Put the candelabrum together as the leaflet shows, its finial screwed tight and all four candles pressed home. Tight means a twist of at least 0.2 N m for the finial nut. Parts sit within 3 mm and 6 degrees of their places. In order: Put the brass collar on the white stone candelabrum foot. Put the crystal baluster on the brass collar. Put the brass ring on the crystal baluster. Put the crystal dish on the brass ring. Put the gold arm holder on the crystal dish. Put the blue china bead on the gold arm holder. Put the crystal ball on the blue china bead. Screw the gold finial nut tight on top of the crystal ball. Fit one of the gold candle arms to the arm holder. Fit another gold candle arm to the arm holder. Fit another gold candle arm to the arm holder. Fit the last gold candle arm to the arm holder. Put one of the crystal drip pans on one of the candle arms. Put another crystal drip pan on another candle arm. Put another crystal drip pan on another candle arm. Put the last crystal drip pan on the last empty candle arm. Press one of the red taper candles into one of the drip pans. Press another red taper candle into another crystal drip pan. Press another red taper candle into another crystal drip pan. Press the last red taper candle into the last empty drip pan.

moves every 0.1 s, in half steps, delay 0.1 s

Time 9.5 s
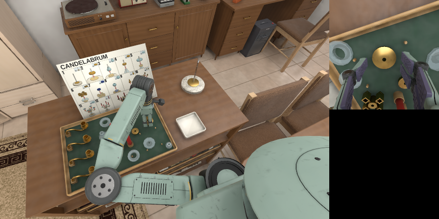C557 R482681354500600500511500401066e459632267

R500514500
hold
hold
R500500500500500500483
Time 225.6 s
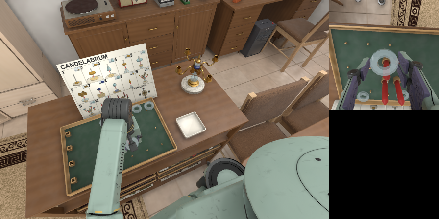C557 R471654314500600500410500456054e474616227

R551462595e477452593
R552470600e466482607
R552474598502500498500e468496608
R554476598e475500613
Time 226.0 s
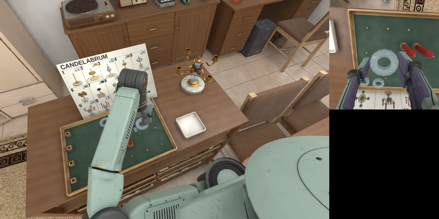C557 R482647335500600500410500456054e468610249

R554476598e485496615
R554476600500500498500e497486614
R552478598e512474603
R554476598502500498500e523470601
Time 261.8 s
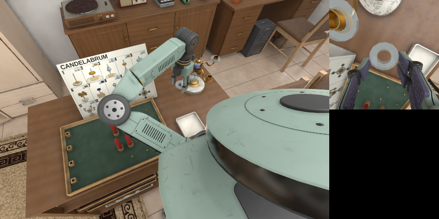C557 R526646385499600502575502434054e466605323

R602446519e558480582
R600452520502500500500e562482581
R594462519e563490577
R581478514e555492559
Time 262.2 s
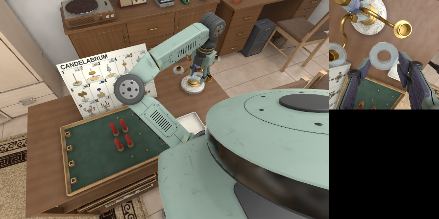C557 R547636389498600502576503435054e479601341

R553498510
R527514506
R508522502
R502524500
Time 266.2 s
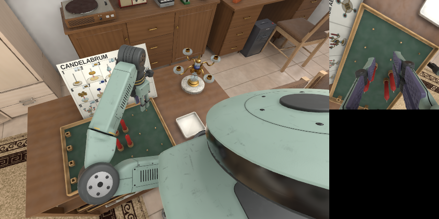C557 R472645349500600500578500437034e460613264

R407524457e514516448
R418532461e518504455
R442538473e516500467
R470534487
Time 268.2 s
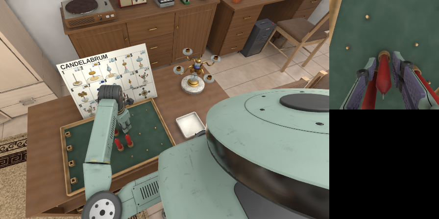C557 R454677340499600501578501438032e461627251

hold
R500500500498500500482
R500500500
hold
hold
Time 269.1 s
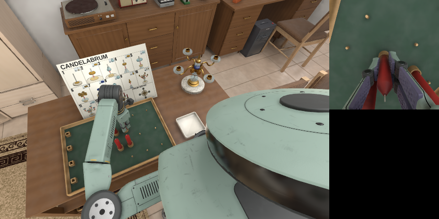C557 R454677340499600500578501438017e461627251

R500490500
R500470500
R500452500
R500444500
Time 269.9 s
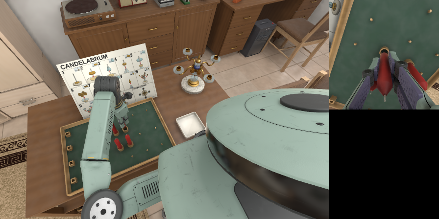C557 R454665340499600501578501438017e462622252

hold
R519494515
R543484530
R568474546498500500500
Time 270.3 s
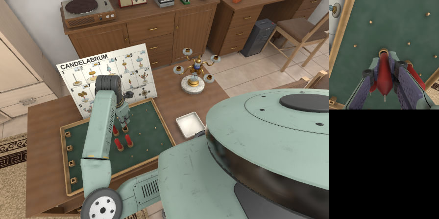C557 R458664343499600501578501438017e462620254

R581468553
R589466559
R593466562
R595464562e487476585
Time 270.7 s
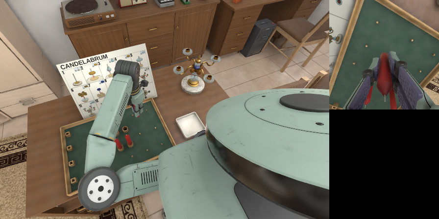C557 R475657355499600500578500438017e460611268

R591464561500500500500e486486591
R591464563e485498605
R591466561e498486604
R591466561
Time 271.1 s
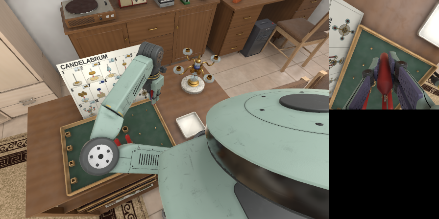C557 R494650368499600499578500438017e458609289

R591466559e519472600
R591464561e521484609
R591466561500500500500e529482609
R591466561e535488610
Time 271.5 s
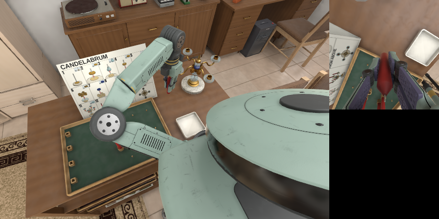C557 R513642381499600499578500438017e463603310

R591466559e545486604
R591466561502500500500e554482598
R591464561e560492601
R591464561e566494599
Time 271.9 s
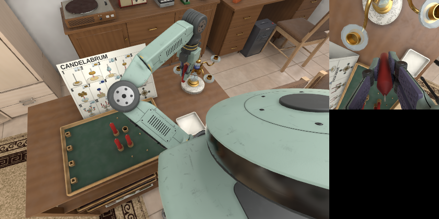C557 R531635393498600499578501438017e473601332

R591466563500500500500
R591466563
R589466561e587498581
R590468565e591506580
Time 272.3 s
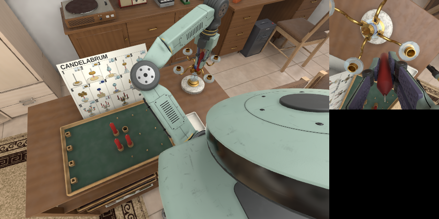C557 R550628406498600498579500438017e490598349

R589472569502500500500e601500571
R586474574502500502500
R579480577
R563498577
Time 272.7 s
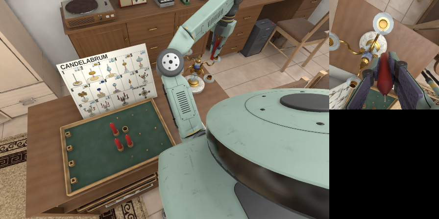C557 R568622421497600497578500438017e513598363

R548518572
R526534551
R511538525
R500526508
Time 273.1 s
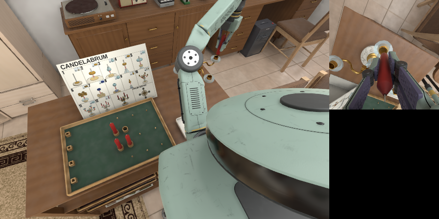C557 R575628431497600498578501438017e524602368

hold
R498500502
hold
hold
hold
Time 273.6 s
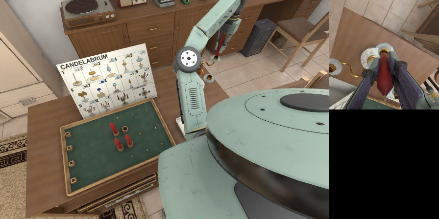C557 R575629432497600498578501438017e523602369

R500506500
R500512500
R498514500
R498514500
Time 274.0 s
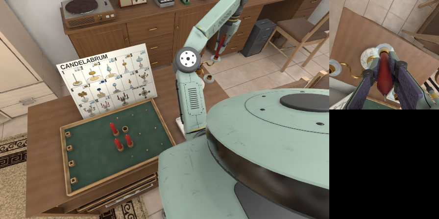C557 R574631432497600498578502438017e522603369

R500518500
R500524500
R498524500
R498518500
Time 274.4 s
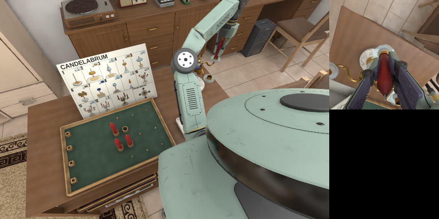C557 R574635432497600498578501438017e519605369

R500514500
R500512500
R498504500
R498498500
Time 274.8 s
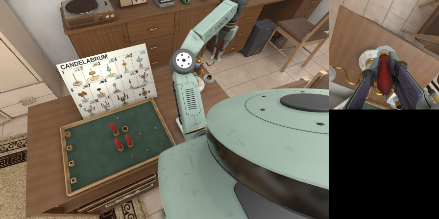C557 R574637431497600499578502438017e519605369

R496496499500500498500
R496494499501500496500
R496492499501500496500
R496492499
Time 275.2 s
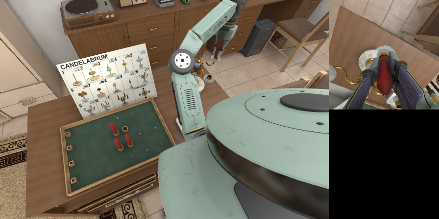C557 R574636431499600499579500438017e517605369

hold
hold
hold
R502502500
R502506500500500502500
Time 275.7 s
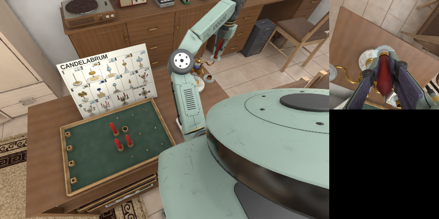C557 R574636431499600499579500438017e517605369

R502506500
R502504500500500502500
R502504500500500502500
R500504500500500502515
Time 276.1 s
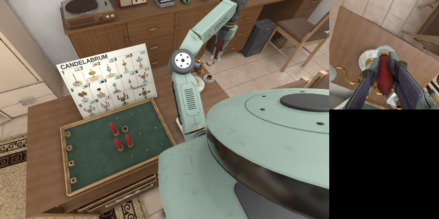C557 R574637431498600499578501438017e518605369

R500502500
hold
hold
hold
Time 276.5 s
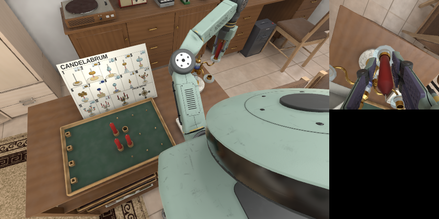C557 R574637431497600499578501438032e518605369

hold
R499476496
R494454489
R484450470
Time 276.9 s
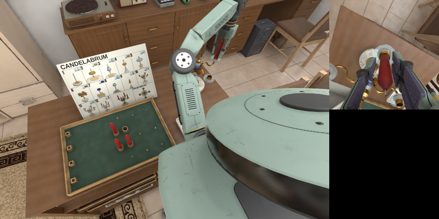C557 R574632431497600499578501438032e519603368

R470464448
R450484430
R434498418
R426508416
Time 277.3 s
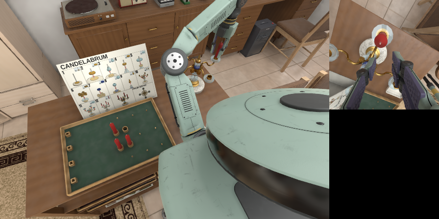C557 R565628417497600500578502438032e505599360

R422512419
R417514420
R417516422
R418516425498500500500
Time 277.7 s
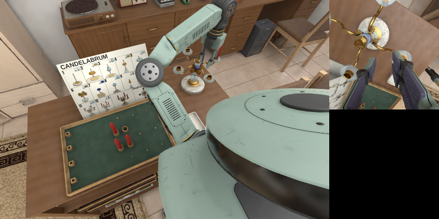C557 R549631401497600500578502438032e485601347

R418516425
R416516424
R416516424
R416516424498500500500
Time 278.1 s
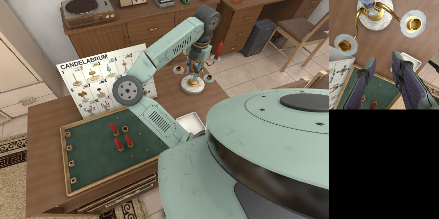C557 R532634385498600500578502438032e469606331

R414516424498500498500e442528403
R418514427e452518391
R416516424e462508377
R416516424e473506371
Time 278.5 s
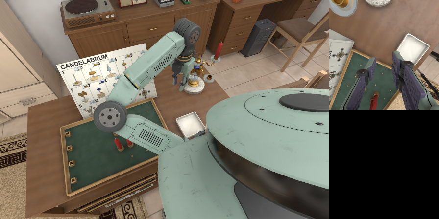C557 R515637370499600500578501438032e459610309

R415516422e484502361
R416516424e496502362
R416514424e506504364
R418514425e517506369
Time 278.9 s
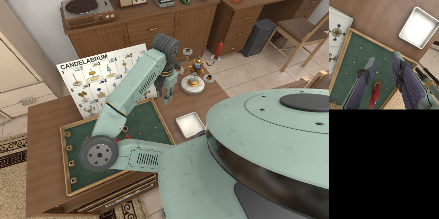C557 R498640354499600500578501438032e457611280

R416516424500500500500e529506371
R416516424e535510379
R418516427e543506391
R420520427498500500500e549502398
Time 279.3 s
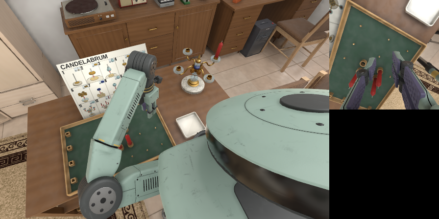C557 R481643338500600501578501438032e464614255

R420522427e549508410
R425528432e548508423
R431534440e543510436
R452538457e526516457
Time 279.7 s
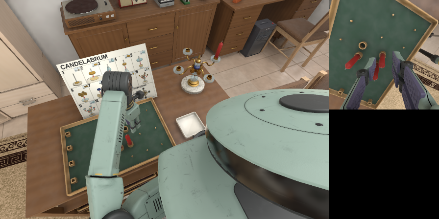C557 R466649324500600500578500438032e474615238

R474536478e510522475
R491524494e500514492
R498510500e500502498
hold
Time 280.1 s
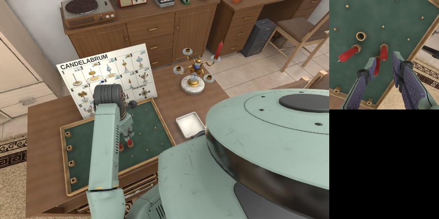C557 R462654321500600500578500438032e475618235

hold
R500518500
R500538500
R500556500
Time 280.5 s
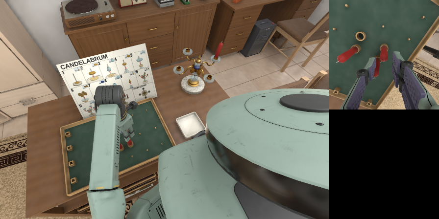C557 R462658321500600500578500438032e475620235

R500564500
R500570500
R500564500
R500550500
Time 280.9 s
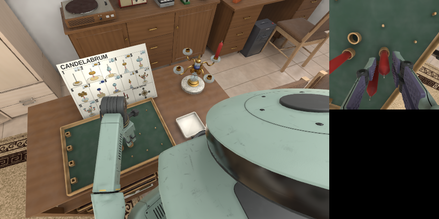C557 R462672321500600500578500438032e474627233

R500532500
R500518500
R500508500
R500504500
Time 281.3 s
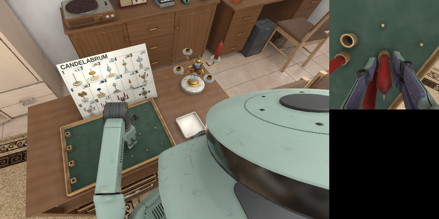C557 R462677321500600500578500438032e474629232

hold
R500500500500500500482
hold
hold
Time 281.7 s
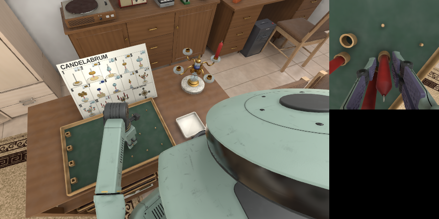C557 R462677321500600500578500438027e474630232

hold
hold
R500500500500500500494
hold
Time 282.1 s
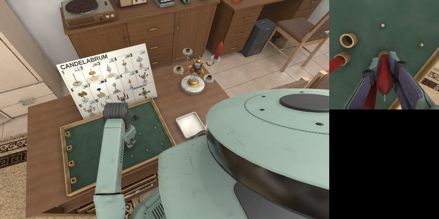C557 R462677321500600500578500438017e474630232

hold
R500488500
R500470500
R500452500
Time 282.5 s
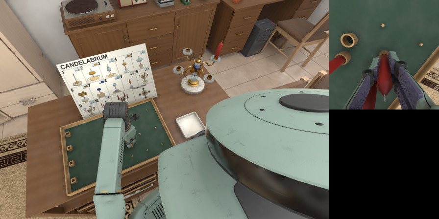C557 R462674321500600500578500438017e474628233

R500446500
R500456500
R500478500
hold
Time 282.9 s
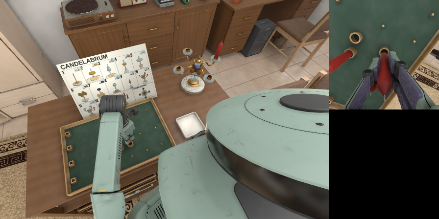C557 R462665321500600500578500438017e474624234

hold
R500500500
hold
R506496511
R516488530
R529476554
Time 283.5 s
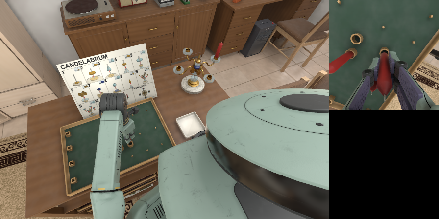C557 R464664324500600500578500438017e473623236

R539468574
R546464588e470442581
R548462590e470450588
R548460590e460476600
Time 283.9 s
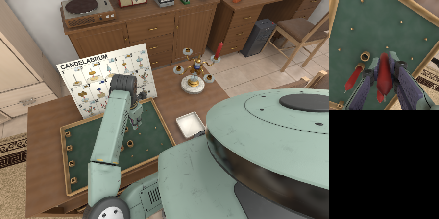C557 R472657340499600499578500438017e466612252

R547462592e458490607
R547464592500500498500e462498615
R549462593e477488614
R549460593e482490617
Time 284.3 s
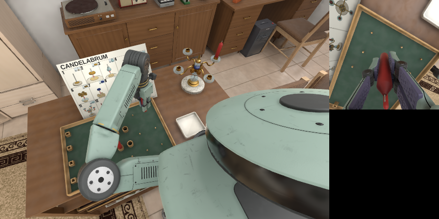C557 R482649359500600499578499438017e459610275

R550460591e490492619
R548464590500500500500
R547464592
R548462590500500500500
